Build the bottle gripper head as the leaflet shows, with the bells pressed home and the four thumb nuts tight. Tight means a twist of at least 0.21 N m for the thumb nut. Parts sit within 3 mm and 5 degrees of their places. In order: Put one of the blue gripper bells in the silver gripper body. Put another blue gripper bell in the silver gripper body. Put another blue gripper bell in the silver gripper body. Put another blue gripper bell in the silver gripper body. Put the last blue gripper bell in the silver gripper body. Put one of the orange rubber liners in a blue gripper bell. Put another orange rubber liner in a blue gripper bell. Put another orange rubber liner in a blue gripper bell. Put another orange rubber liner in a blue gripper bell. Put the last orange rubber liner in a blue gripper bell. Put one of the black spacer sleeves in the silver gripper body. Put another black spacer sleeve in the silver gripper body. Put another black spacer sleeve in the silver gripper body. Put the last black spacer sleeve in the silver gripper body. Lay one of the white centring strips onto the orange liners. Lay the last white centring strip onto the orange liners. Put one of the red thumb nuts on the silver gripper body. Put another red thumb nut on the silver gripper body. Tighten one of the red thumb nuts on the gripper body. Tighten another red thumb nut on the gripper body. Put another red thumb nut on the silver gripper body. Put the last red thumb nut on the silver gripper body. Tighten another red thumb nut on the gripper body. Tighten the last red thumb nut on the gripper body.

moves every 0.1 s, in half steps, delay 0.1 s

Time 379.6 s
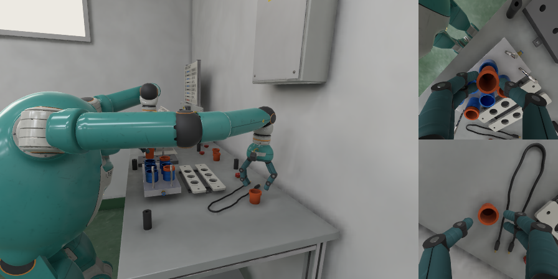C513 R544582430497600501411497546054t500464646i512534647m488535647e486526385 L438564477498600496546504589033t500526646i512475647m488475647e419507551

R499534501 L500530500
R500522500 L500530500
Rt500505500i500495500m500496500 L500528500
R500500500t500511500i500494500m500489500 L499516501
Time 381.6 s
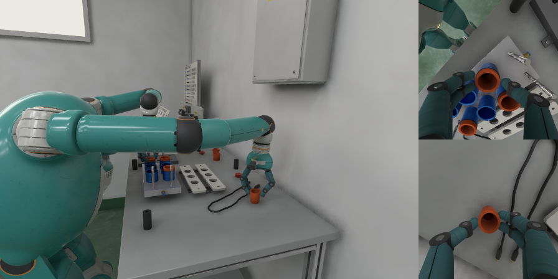C513 R544588430497600501411497546033t500476645i512525646m488525646e486529385 L438572477498600496546504589047t500533647i512468648m488469647e421512552

R447436510t500507499i500494499m500494499 L522432531t500503499i500497499m500497499
R419442514t500506499i500495499m500495499e498468440 L538436554i500497500
R407448516t500505499m500496499 L551456572
R403450517t500504499i500497499m500498500 L558478582i500499500
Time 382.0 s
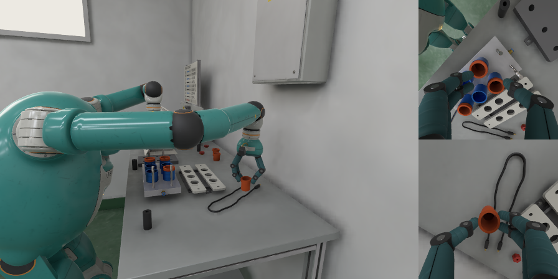C513 R530574432497600501411497546031t500476646i512525647m488524646e486522372 L444557486499600496546504589053t500536645i512466647m488466646e412506556

R401454519t500503499 L561496585503500500500
R400456517t500502499i500498499m500499500 L561504585
R398458519i500499500 L559516584
R398460519t500501500m500499500e495474491 L559526584
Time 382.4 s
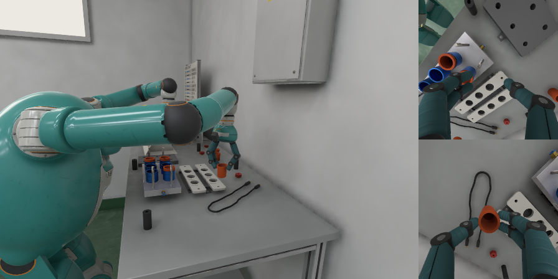C513 R508564436498600501411498546032t500476645i512525646m488524647e484518366 L457557505498600496546504589054t500536645i512465647m488465646e406509561

R400460520e496470498 L559532584
R400458520 L558534582
R398460519 L555536579e506514500
R398462519m500499500 L557534578
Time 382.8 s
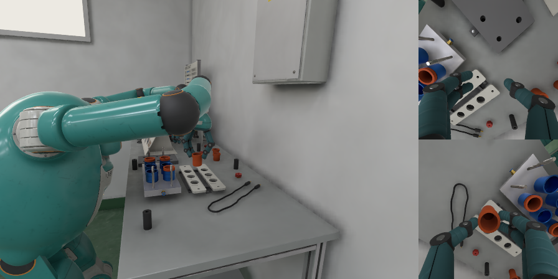C513 R489556439498600501411497546033t500475646i512526647m488524647e484513366 L468563521498600496546505589054t500536645i512465647m488465646e406513562

R397478520i500499500 L558534580501500499500
R395498521 L558536582
R397522520t500502499 L558536582503500500500
R408544518e504504537 L557534578
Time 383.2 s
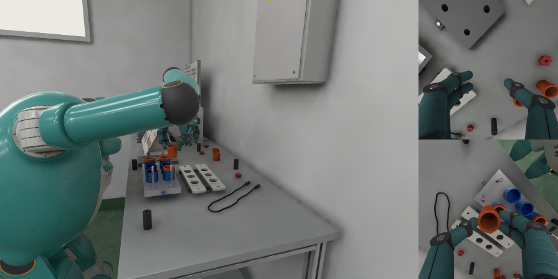C513 R466551443498600501411497546034t500475646i512526647m488525647e484509371 L481570539498600496546505589054t500536645i512465647m488465646e410517560

R427552514 L549528566
R449548509 L537520550
R471530504t500503499i500497499m500498499 L521512527
Rt500504499
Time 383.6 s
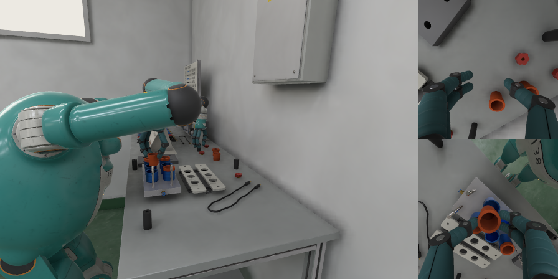C513 R450561446497600501411497546034t500474646i512526647m488525647e484511379 L491576554498600496546505589054t500537645i512465647m488465646e417521556

Rm500497499
Ri500497499
R501502501t500505499i500496499
R501510501
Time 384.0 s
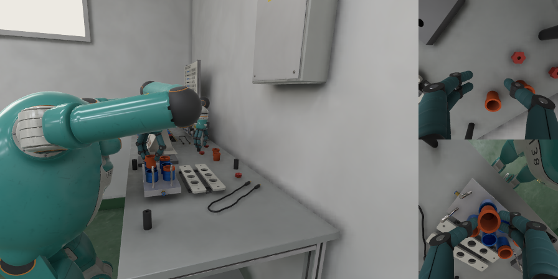C513 R448563446497600501411497546033t500475645i512525647m488524647e485512380 L492577555498600497546504589054t500537645i512465647m488465646e418521555

R501522501i500497499
R501530501t500503499
R501534501
R500536500
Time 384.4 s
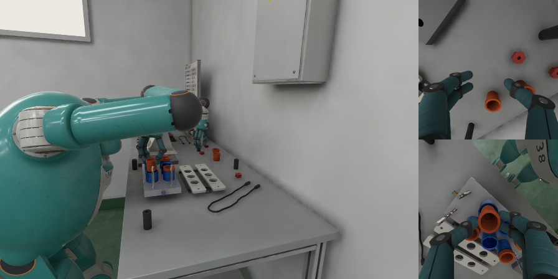C513 R449568446497600501411497546033t500475645i512525646m488524647e485516380 L492577555498600497546504589054t500537645i512465647m488465646e418521555

R499534499
R499520499
hold
hold
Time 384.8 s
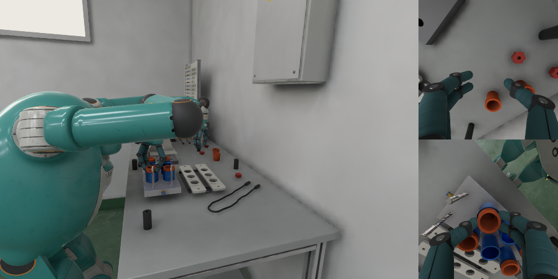C513 R449574446497600501411497546033t500475645i512525646m488524647e486518380 L492577555498600497546504589054t500537645i512465647m488465646e418521555

hold
R500500500500502500500t500502500i500499500m500499500
Rt500500499i500501500m500501500
Rt500499500i500501500m500501500
R500500500500498500500t500498500i500502500m500502500
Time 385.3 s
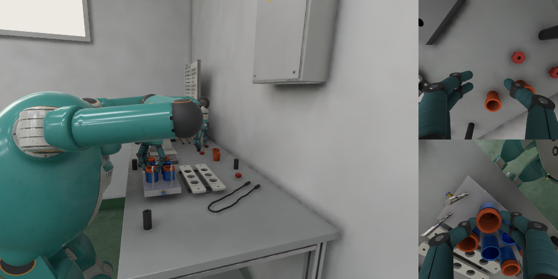C513 R448574446497600501412497546038t500472646i512527647m488526647e486518380 L492577555498600497546504589054t500537645i512465647m488465646e418521555

R501494499t500497500i500503500m500503500
R506474500500498500500t500495500i500505500m500506500
R514454501500494500500t500504500i500496500m500497500
R535458503500484500500t500512497i500491498m500490498
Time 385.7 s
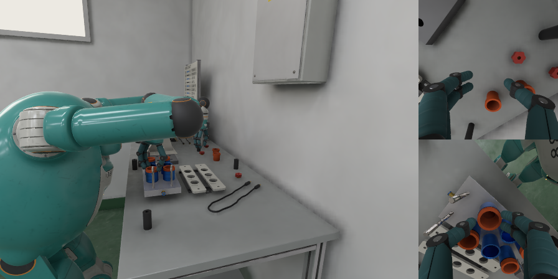C513 R449571446497600501411497545045t500469646i512531647m488530647e485517379 L492577555498600497546504589054t500537645i512465647m488465646e418522555

R556472506500474500500t500503500i500497500m500496500
R570486507500468500500t500506499i500496499m500496499 L501502501
R573496507500468500500t500498501i500500501m500501501
R576500507500466500500 L500500500
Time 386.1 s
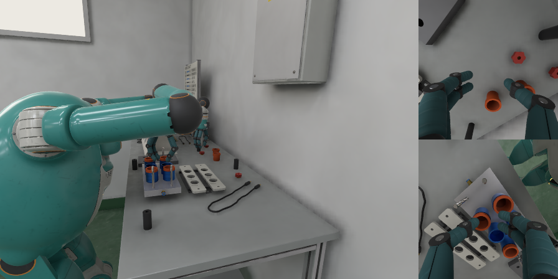C513 R462564447496600500403496526032t500476645i512525646m488524646e485516376 L492577555498600497546504589054t500537645i512465647m488465646e418522555

R576502507500466500500e500504497
R576510507500466500500
R576520507500466497500
R576534507500464497500
